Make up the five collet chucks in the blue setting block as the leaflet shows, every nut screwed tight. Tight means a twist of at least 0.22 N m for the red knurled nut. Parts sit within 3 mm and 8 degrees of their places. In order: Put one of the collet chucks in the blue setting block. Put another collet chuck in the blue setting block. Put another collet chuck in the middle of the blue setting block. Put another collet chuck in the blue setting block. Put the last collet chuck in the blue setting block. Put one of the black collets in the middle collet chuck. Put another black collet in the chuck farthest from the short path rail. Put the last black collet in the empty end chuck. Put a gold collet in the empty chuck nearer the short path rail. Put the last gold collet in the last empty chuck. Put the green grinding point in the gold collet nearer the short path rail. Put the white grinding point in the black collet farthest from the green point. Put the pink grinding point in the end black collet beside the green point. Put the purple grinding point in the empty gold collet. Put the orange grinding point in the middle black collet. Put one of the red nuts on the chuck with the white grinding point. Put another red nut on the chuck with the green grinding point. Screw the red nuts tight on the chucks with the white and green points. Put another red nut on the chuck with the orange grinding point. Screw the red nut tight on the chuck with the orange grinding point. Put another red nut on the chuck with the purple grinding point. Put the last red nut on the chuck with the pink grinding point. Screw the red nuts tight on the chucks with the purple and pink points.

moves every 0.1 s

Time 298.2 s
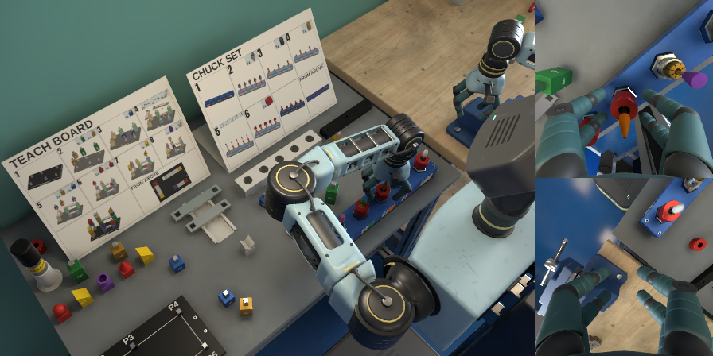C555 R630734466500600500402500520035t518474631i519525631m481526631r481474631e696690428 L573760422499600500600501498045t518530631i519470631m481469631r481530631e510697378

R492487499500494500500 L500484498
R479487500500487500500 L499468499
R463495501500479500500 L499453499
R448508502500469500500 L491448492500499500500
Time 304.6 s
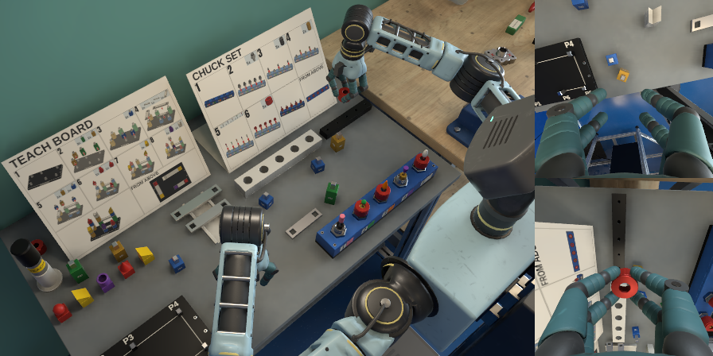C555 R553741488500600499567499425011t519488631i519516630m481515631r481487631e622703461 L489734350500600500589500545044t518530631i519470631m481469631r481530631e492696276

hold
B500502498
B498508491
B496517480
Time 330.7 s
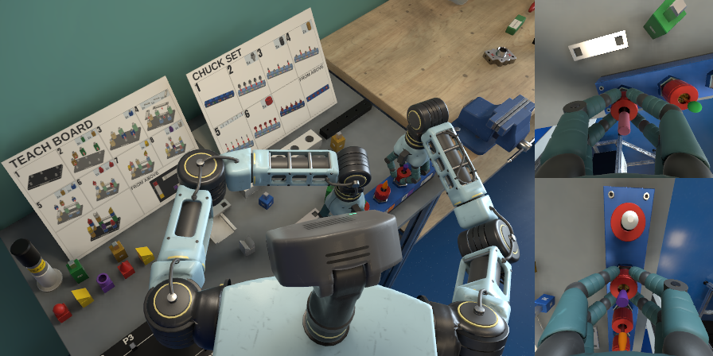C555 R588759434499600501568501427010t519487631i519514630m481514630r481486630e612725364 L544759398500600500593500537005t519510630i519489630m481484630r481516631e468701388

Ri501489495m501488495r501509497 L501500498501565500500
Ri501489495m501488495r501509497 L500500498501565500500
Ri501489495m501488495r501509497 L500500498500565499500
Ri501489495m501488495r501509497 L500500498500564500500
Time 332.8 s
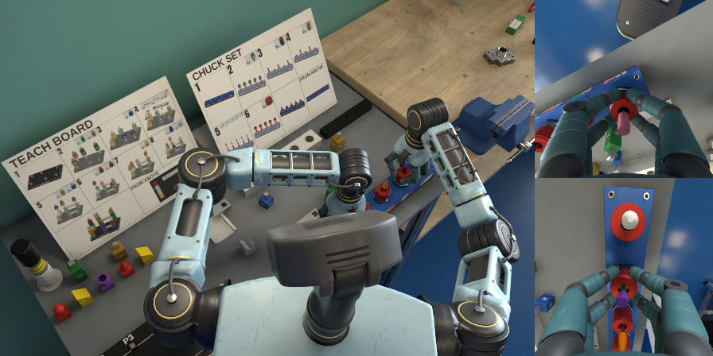C555 R588759434499600501568501427010t519487631i519514630m481514630r481486630e612725364 L544759397500600500403500477005t519510630i519489630m481484631r481516631e468700388

R501499498500499499500t500501500i500499500m500499500r500501500 L499500500500498500500t499502500i500502499m500505498r500495498
R501500497500488499500t500498500i500502500m500502500r500498500 L499500500500486500500t499509501i500494501m500498500r500502500
R501500498500467499500t500496500i500504500m500504500r500496500 L499500500500465500500t499511501i500490501m500495500r500505500
R500500499500448499500t499492500i500507500m500507500r500494500 L499500500500446500500t500511501i500489501m500495500r500506500
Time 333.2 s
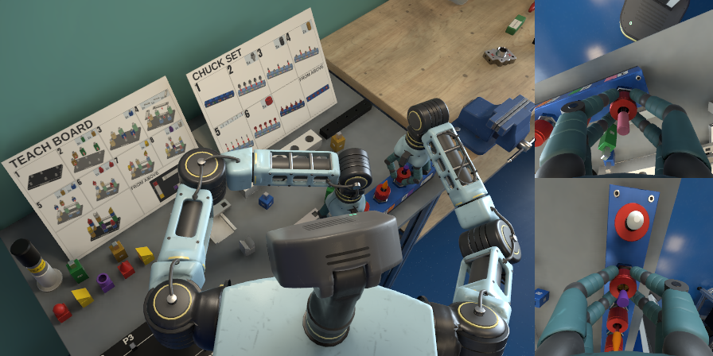C555 R588759434500600501578501438015t520485631i519516630m481516630r481483631e612725363 L544759397500600500408500462016t518517630i519484630m481481631r481518631e468700388

R500500499500437499500t499491500i500507501m500508500r500494500e506489502 L499500500500436500500t500505501i500491501m500496501r500505501
R499499499500435499500i500503501m500504501r500495500 L499499499500434500500i500497500m500498500r500502500
R499499498500435500500t500498500r500498500 L499499499500434500500
R498498498500435500500t500501500r500501500 L499499499500434500500t500499500i500501500
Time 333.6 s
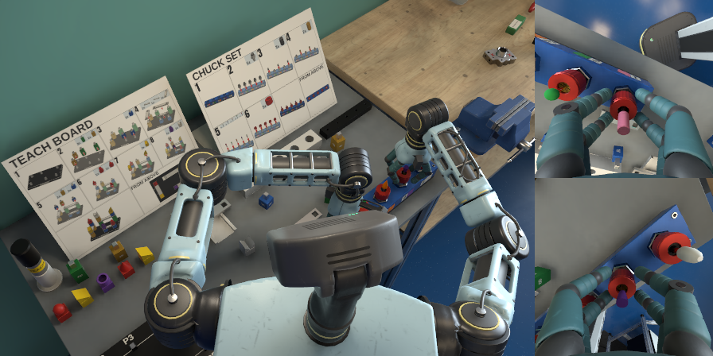C555 R588759434500600500599500511028t519477631i519521631m481522631r481477631e614722363 L544759397499600500463500407029t519522631i519477631m481478631r481522631e468700388

R499499499500434500500 L499500499501433500500i500501500m500501500
R499499499500434500500 L499500499501433500500
R499499499500435500500i500501500 L499500499501433500500
R499499499500435500500e503491501 L499499499500433500500
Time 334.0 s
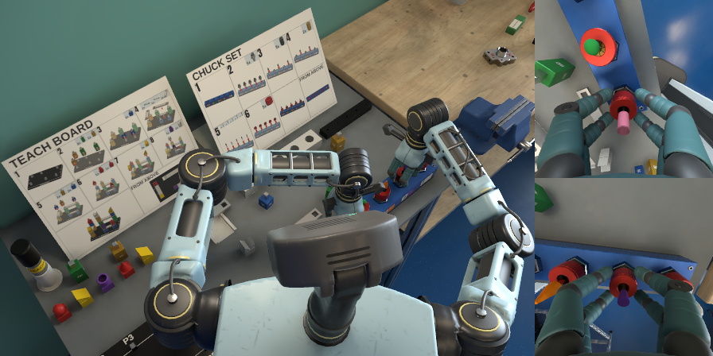C555 R588759434500600500560500580027t519478631i519521631m481522631r481478631e616720363 L544759397499600500543500410027t519522631i519478631m481479631r481522631e468700388

R499499499500435500500 L499499498500433500500
R500499499500435499500 L499499498500433500500
R499499499500434500500 L499500499501434500500
R499499499500434500500 L499499499501434500500
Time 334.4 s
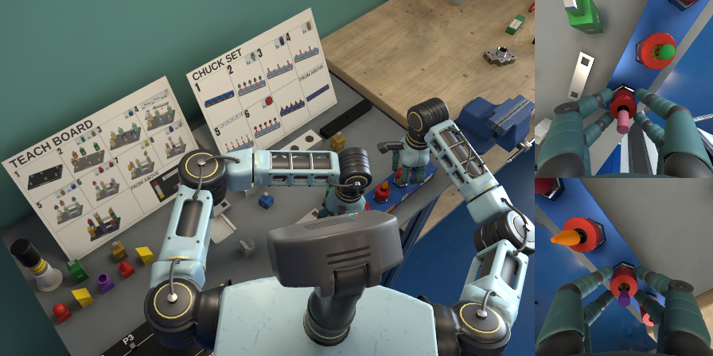C555 R588759434500600500484500599027t519478631i519522631m481522631r481479631e617717363 L544759397500600500596500471027t519522631i519478631m481479631r481522631e468701388

R499499499500435500500 L499499499500433500500
R499499499500435499500 L499499499500433500500
R499499499500435499500e502492500 L499500499500433500500
R499499499500435499500 L499500499500434500500
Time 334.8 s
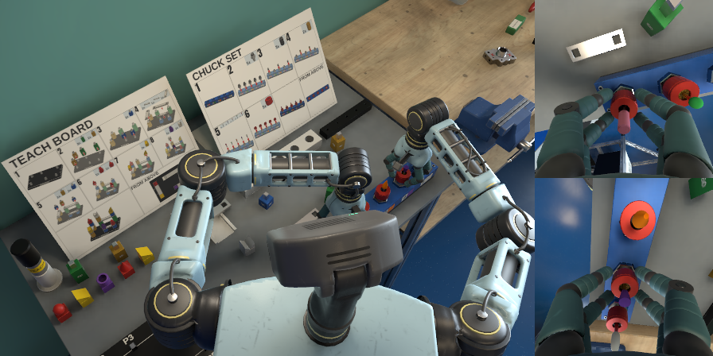C555 R588759434500600500417500556027t519478631i519522631m481522631r481479631e618715364 L544759397500600500586500551027t519522631i519478631m481479631r481522631e468701388

R499499498500435500500 L499499499500433500500
R499499499500434500500 L499499499500433500500
R499499499500434500500 L499499499500433500500
R499499499500434499500 L499500499500434500500
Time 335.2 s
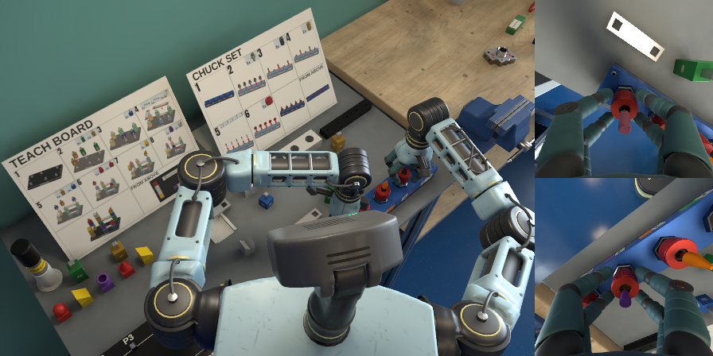C555 R588759434500600500402500479027t519478631i519522631m481522631r481479631e619713364 L544759397500600500521500598027t519522631i519478631m481479631r481522631e468702388

R499499498500435499500 L499500499500434500500
R499499499501435499500e501493501 L499500499500433500500
R499499499501435500500 L499499499500433500500
R499499499500435500500 L499499499500433500500
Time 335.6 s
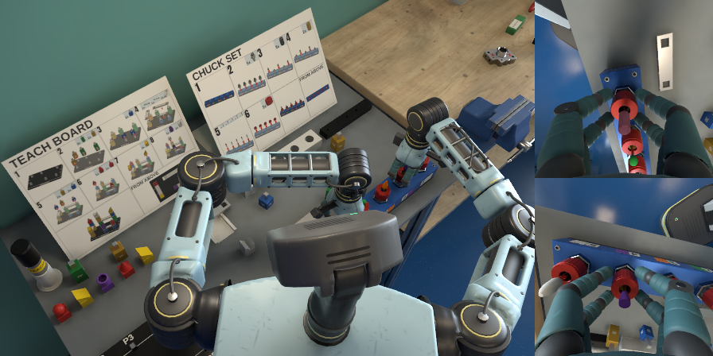C555 R588759434500600501448500415027t519478631i519522631m481522631r481479631e619711364 L544759397500600500442500582027t519522631i519478631m481479631r481522631e468702388

R499499498500435500500 L499500499500433500500
R499499499500445499500 L499500499500444500500
R499499499500466499500 L499500499500465500500
R499499499500485500500 L499499499
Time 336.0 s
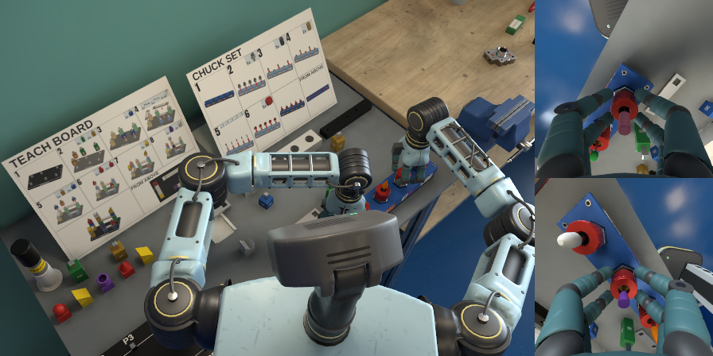C555 R588759434500600500513500401027t519478631i519522631m481522631r481479631e619710364 L544759397500600500404500526027t519522631i519478631m481479631r481522631e468703388

hold
hold
hold
R499500498501502500500t500505500i500495500m500494500r500505500 L499499499500502500500t500494500i500505500m500505500r500496501
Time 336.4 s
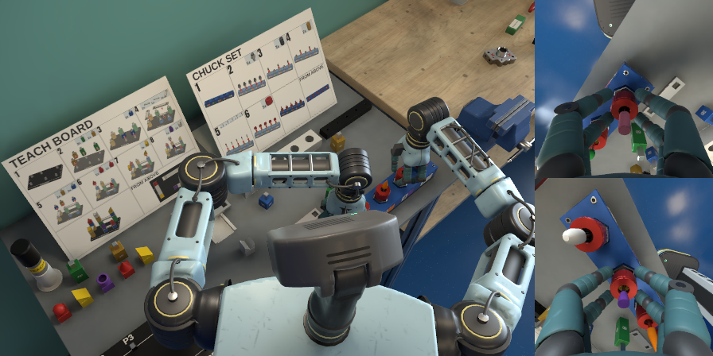C555 R588759434500600500516500401027t519478631i519522631m481522631r481479631e619710364 L544759397500600500403500523027t519521631i519478631m481479631r481522631e468703388

R499500498501503500500 L499499499500503500500
R499499499500505500500t500505500i500495500r500505500 L499500499500505500500i500505500m500505500r500496500
R499499499500506500500t500503499i500496499m500495498r500505499 L499500499500506500500t500497499i500504499m500504499r500496499
R499499499500510500500t500509496i500486494m500484493r500516494 L499500499500509500500t500491496i500512495m500512495r500487495
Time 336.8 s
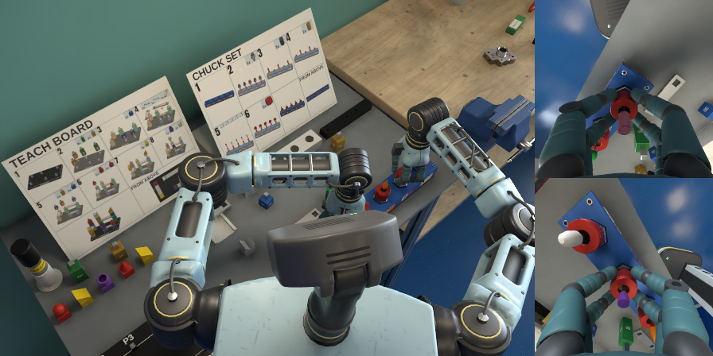C555 R588759434499600500510501400016t519484631i519516631m481517631r481483631e620711364 L544759397500600500404500529016t519516631i519484631m481483631r481518631e468703388

R500499499500516500500t500501500i500499500m500498499r500503500 L499499499500516500500t500486494i500519491m500520491r500479491
R500499499500532500500t500502500i500497500m500495499r500505499 L499499499500532500500t500489495i500517493m500518492r500482492
R499499499500548500500t500505498i500493498m500489496r500511496 L499499499500549499500i500514494r500484493
R499499498500559500500t500509496i500487494m500483493r500516493e497502502 L499499498500560500500t499491496i500515493m500517492r500483493
